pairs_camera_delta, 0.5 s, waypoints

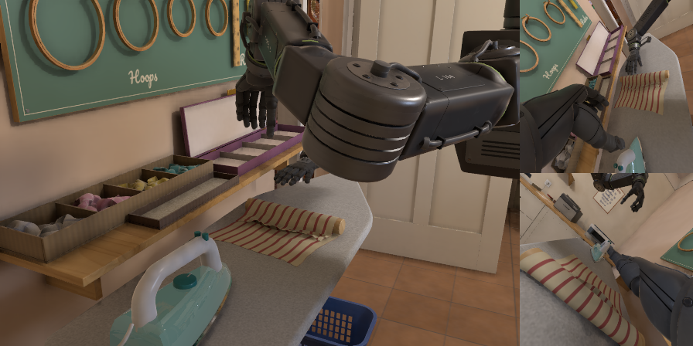R 100 62 1184, -25 96 -14, -44 -25 -86, 25, tips 48 87 62, 23 121 81, 4 129 86, -14 121 82, -33 101 73. L 8 -82 791, 0 95 30, 25 29 -92, 60, tips 13 -3 105, 18 -76 106, 3 -76 105, -11 -76 102, -24 -78 91. Base. Camera 1366, 0 -95 -30

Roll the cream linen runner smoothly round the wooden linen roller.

R: position x=+5 y=+54 z=-1 rotation rx=-3.8 ry=+1.5 rz=+2.6 grip=+1 thumb thumb_x=-1 thumb_y=+0 thumb_z=+0 index index_x=+0 index_y=+0 index_z=+1 middle middle_x=+0 middle_y=+0 middle_z=+0 ring ring_x=+0 ring_y=+0 ring_z=+0 little little_x=-1 little_y=+1 little_z=-1 | L: position x=+0 y=+0 z=+0 grip=+1 thumb thumb_x=+0 thumb_y=+0 thumb_z=+0 index index_x=+0 index_y=+0 index_z=+0 middle middle_x=+0 middle_y=+0 middle_z=+0 ring ring_x=+0 ring_y=+0 ring_z=+0 little little_x=+0 little_y=+0 little_z=+0
